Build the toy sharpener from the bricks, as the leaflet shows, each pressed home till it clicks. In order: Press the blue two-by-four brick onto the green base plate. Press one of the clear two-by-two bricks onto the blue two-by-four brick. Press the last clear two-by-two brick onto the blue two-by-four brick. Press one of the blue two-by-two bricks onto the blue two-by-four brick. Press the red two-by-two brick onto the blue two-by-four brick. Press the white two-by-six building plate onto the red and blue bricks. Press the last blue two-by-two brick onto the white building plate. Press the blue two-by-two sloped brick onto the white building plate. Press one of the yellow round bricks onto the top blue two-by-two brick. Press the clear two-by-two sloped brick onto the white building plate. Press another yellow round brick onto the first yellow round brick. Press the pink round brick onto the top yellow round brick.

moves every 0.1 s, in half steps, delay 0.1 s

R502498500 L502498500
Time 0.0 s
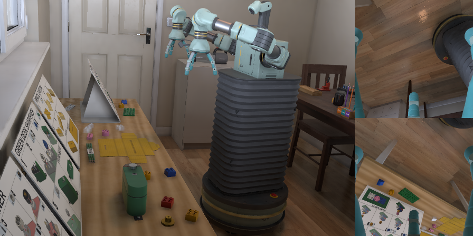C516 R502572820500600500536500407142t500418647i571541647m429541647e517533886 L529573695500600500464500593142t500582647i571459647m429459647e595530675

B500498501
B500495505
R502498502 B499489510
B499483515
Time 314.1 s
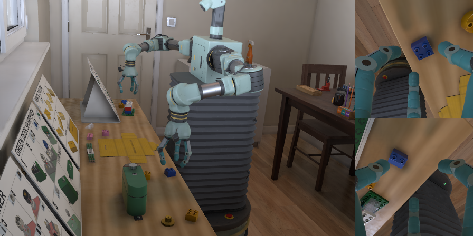C516 R437629810501600500594499534076t500454647i540523647m460523647e479561866 L509634569500600499410500457054t500546647i524486650m474485650e573560597

Li493504499m508504499
Li493504498m508504498
L502500502i493504498m508504498
L501502504i493504498m507505498
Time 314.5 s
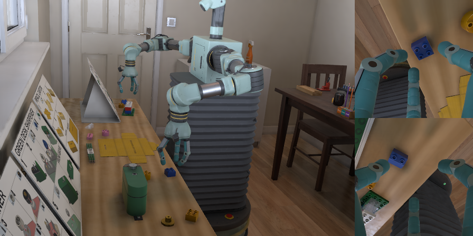C516 R437629810501600500594499534076t500454647i540523647m460523647e479561866 L509634569500600499410500457040t500546647i515491649m483490649e573560597

L501508506500502500500m507504498
L500512508
L500516512
L499520514500502500500
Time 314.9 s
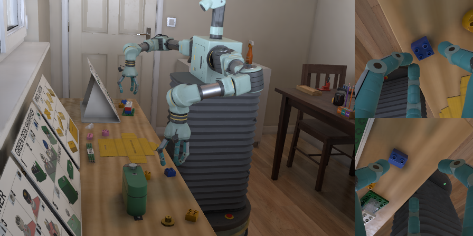C516 R437629810501600500594499534076t500454647i540523647m460523647e479561866 L509635570500600499409500458029t500546647i509495647m491495647e573560597

L502524513
L502528509
L503528505
L504526503
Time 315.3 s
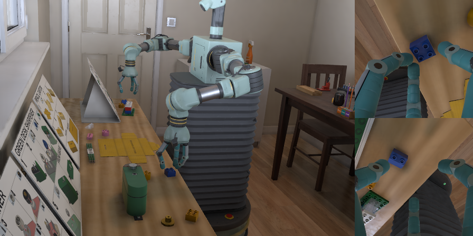C516 R437629810501600500594499534076t500454647i540523647m460523647e479561866 L509639572500600499409500459028t500546647i509495647m492495647e572561597

L502522500
L502516502
L502510502
hold
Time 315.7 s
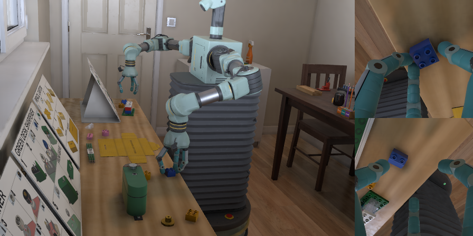C516 R437629810501600500594499534076t500454647i540523647m460523647e479561866 L509644572500600500409500459028t500546647i509495647m492495647e571562596

hold
L502496500
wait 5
L502496500
hold
hold
Lt500488500
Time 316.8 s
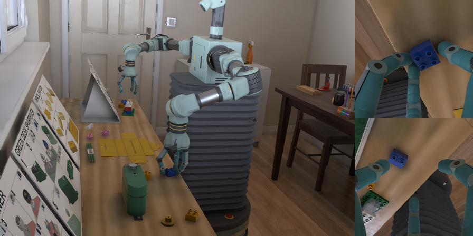C516 R437629810501600500594499534076t500454647i540523647m460523647e479561866 L509644572500600499409500459028t500546647i509495647m492495647e571562596

hold
hold
Lt500490499m499501500
L502498500t500487498i500503499m499503500
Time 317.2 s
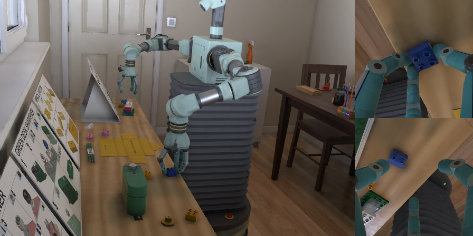C516 R437629810501600500594499534076t500454647i540523647m460523647e479561866 L509644572500600499409500459023t500538647i509494647m492494647e571562596

Lt500485497i500505499m499505499
Lt500484496i500507498m499507499
Li500509497m500509497
Lt500486496i499510497m501510497
hold
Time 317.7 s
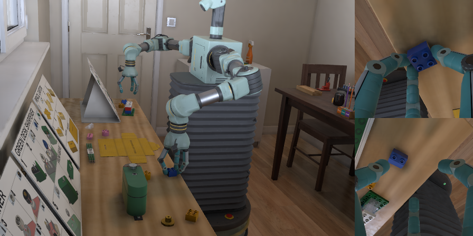C516 R437629810501600500594499534076t500454647i540523647m460523647e479561866 L509644571500600499409500459023t500535648i508492647m491493647e571562596

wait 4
L502500502
hold
hold
Lt500497499i497504500m499502500
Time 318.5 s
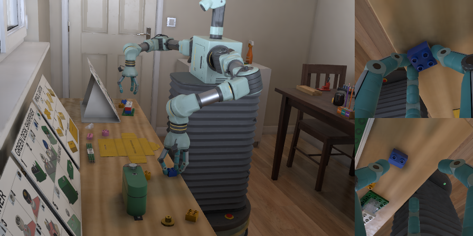C516 R437629810501600500594499534076t500454647i540523647m460523647e479561866 L509644572500600499409500459022t500535648i508493647m491493647e571562596

hold
Lt500497499i496505500
Lt500494498i497505497m503504498
Lt500488497i491508493m509508494
L500496500t500483495i486511489m515511490
L498492500t500482495i485512489m515511490
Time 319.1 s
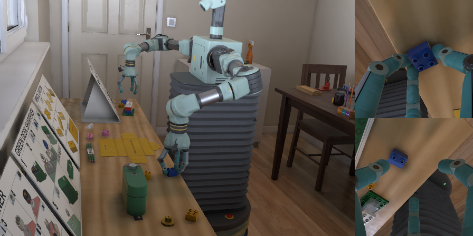C516 R437629810501600500594499534076t500454647i540523647m460523647e479561866 L509644572500600499409500459021t500536647i506493647m492493646e571562597

L498486502i487511490
L499484504i486511490
L499486504
hold
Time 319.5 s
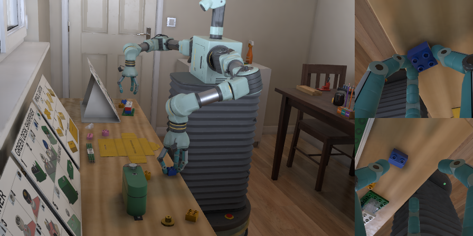C516 R437629810501600500594499534076t500454647i540523647m460523647e479561866 L509643572500600499409500459019t500535647i505494646m494494646e571562596

hold
hold
L502482500
L502466500
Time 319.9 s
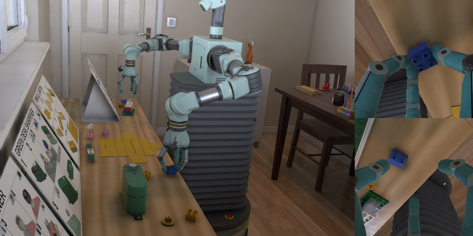C516 R437629810501600500594499534076t500454647i540523647m460523647e479561866 L509642572500600499409500459019t500535647i505494646m494494646e571561596

L501446504
L497436516500502500500
L488434538500504500500
L479442567500506500500
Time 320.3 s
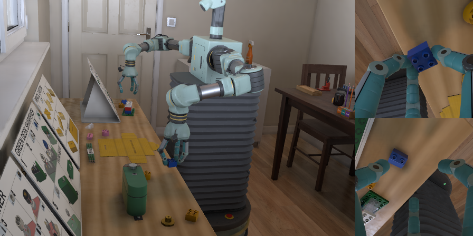C516 R437629810501600500594499534076t500454647i540523647m460523647e479561866 L509634573500600499409500459019t500535647i505494646m494494646e573560597

L469456596500506500500
L465470617500508498500
L461476627500508500500
L461480627502510500500
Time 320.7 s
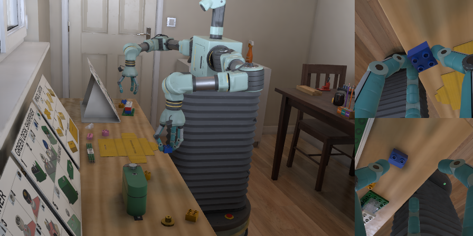C516 R437629810501600500594499534076t500454647i540523647m460523647e479561866 L503627589500600499407500463019t500535647i505494646m494494646e573559597

L463480625502510500500
L465480626502510500500e442502495
L465480628500508500500
L462482629500508500500
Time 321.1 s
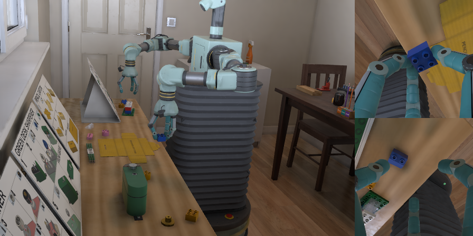C516 R437629810501600500594499534076t500454647i540523647m460523647e479561866 L496624610500600499405500468019t500535647i505494646m494494646e567560596

L461484629500508498500e404502502
L458482630502510498500
L457482626502510500500
L459484626502508500500
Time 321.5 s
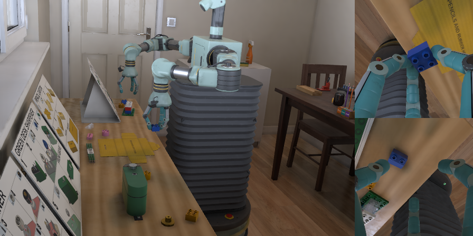C516 R437629810501600500594499534076t500454647i540523647m460523647e479561866 L489622631500600499404500473019t500535647i505494646m494494646e552561596

L459488626500508500500
L461492629500508500500
L462494629500508500500
L463496627502508500500
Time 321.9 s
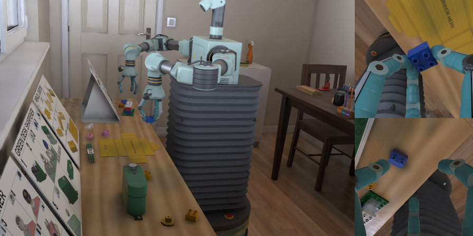C516 R437629810501600500594499534076t500454647i540523647m460523647e479561866 L482620652500600499403500477019t500535647i505494646m494494646e532562600

L463498625502508502500t500484495
L466498622502508502500
L466496622500508502500
L464494621500508500500
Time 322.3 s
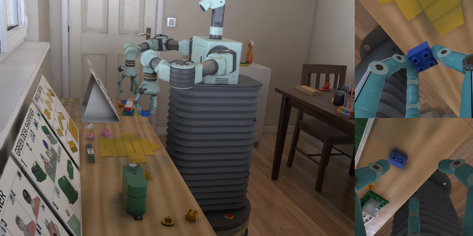C516 R437629811501600500594499534076t500454647i540523647m460523647e479561866 L475620673500600499402500482019t500535647i505494646m494494646e511564610

L462494623500508500500
L459498625502508500500
L459498625502508502500
L461498625502508502500
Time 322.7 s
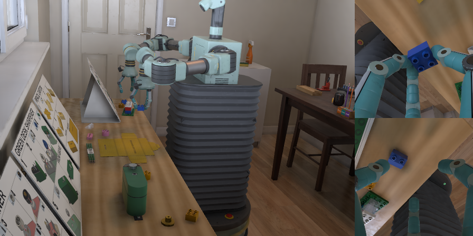C516 R437629811501600500594499534076t500454647i540523647m460523647e479561866 L468620694500600499401500487019t500535647i505494646m494494646e492565626

L462498623500508502500
L461500625500508502500
L461500625502508502500
L463498627502508502500
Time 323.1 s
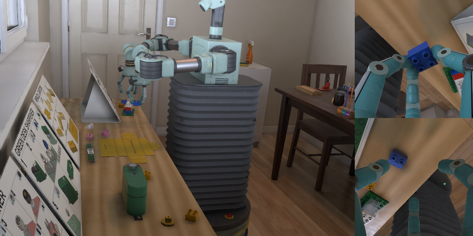C516 R437629811501600500594499534076t500454647i540523647m460523647e479561866 L461620715499600499400499491019t500535647i505494646m494494646e479565645

L463496625502506502500
L461496625500506502500
L461504625500506502500
L462514623502506502500e483512629
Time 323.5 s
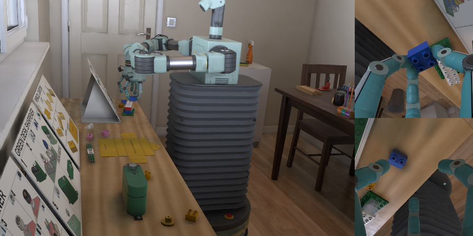C516 R437629811501600500594499534076t500454647i540523647m460523647e479561866 L453620737499600499400499495019t500535647i505494646m494494646e471564666

L467526608
L474534589
L481534566
L487528546
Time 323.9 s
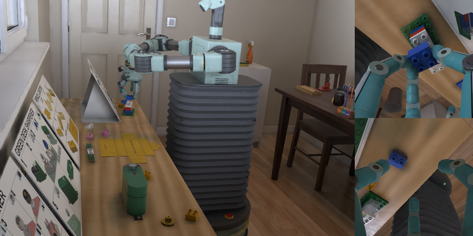C516 R437629811501600500594499534076t500454647i540523647m460523647e479561866 L448625754499600499400499497019t500535647i505494646m494494646e469566686

L493516527
L498506512
hold
hold
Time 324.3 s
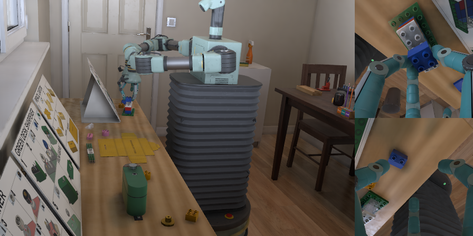C516 R437629811501600500594499534076t500454647i540523647m460523647e479561866 L446628759498600499400498497019t500535647i505494646m494494646e469569693

L502498498
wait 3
L503496496
hold
hold
Li486511489
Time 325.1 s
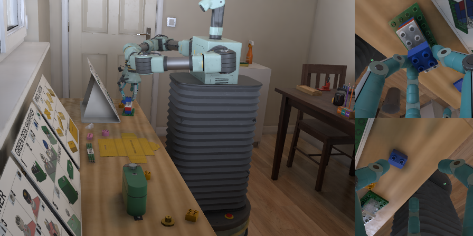C516 R437629811501600500594499534076t500454647i540523647m460523647e479561866 L446628759498600500400498497019t500535647i505494646m494494646e469569692

hold
hold
L504500499i486511490
L504502499
L506504501
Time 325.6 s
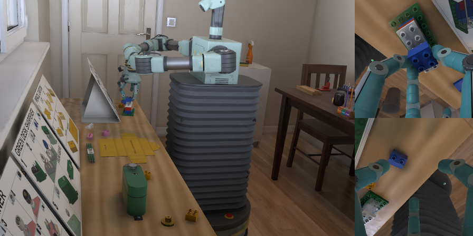C516 R437629811501600500594499534076t500454647i540523647m460523647e479561866 L446628759498600500400498497018t500535647i505494646m494494646e469569692

L506504501
L507506503
L506506503
L506506501
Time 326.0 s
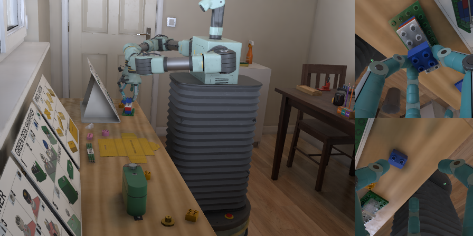C516 R437629811501600500594499534076t500454647i540523647m460523647e479561866 L447629760498600500400498497018t500535647i505494646m494494646e469570693

L504504499498500500500
hold
L502500498
hold
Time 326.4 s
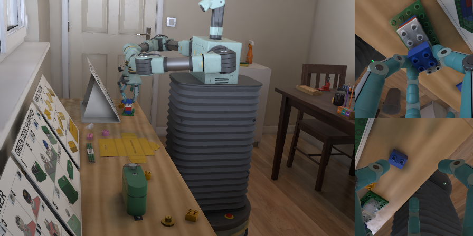C516 R437629811501600500594499534076t500454647i540523647m460523647e479561866 L447630760498600499400498497018t500535647i505494646m494494646e470570693

hold
L502498498504500501500
L500498498
L500500498
L500502498
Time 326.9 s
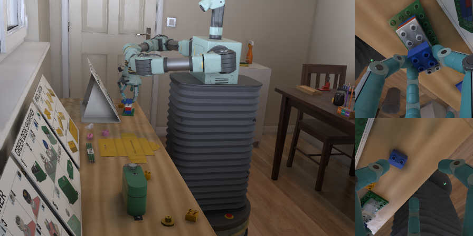C516 R437629811501600500594499534076t500454647i540523647m460523647e479561866 L447631760498600500400498497018t500535647i505494646m494494646e470571693

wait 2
L502502498t500481494i483513487m516512488
L503506496t500476491i478516481m522515482
L503510496t500475491i477516481
L503512496m523515482
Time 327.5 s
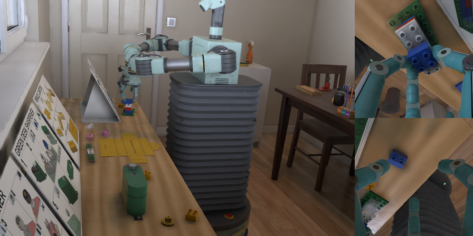C516 R437629811501600500594499534076t500454647i540523647m460523647e479561866 L446631760498600500400498497018t500535647i505494646m494494645e470571692

L503514496i477517481
L503516496500500500500
L503516496
L502516498
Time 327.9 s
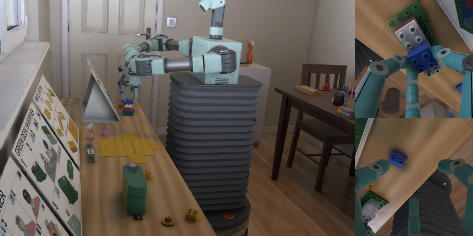C516 R437629811501600500594499534076t500454647i540523647m460523647e479561866 L446632760497600501400497497018t500535647i504494646m494494645e470572692

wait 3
L501510496
L501506496t500476491
L501502496
L503498496
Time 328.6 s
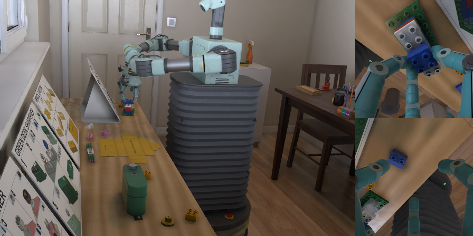C516 R437629811501600500594499534076t500454647i540523647m460523647e479561866 L446632760497600501400497497018t500534647i504493646m494494645e470572692

L502496498
L502494498
L502494498m522516481
hold
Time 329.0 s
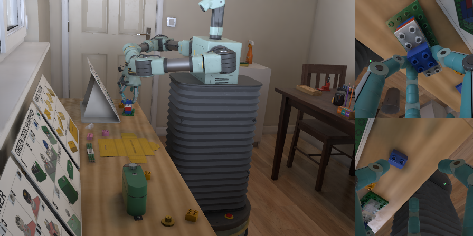C516 R436629811501600500594499534076t500454647i540523647m460523647e479561866 L446632760498600500400498497018t500534646i504493646m494493645e470572692

Li477517480
hold
hold
L502498498
L502502498
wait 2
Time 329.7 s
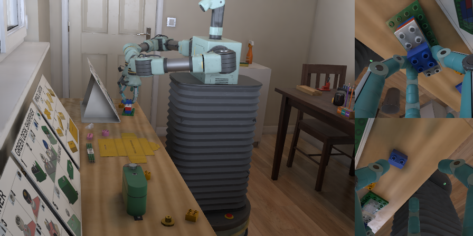C516 R437629811501600500594499534076t500454647i540523647m460523647e479561866 L446632760498600500400498497018t500534646i504493646m494493645e470571692

hold
Lt500488496i488509491m512509492
Lt500499500i499500500m501500500
Lt500501500i501499500m499499500
Lt500502500i502499500m498499500
Lt500503499i503499499m497499499
Lt500507500i510496500m489495500
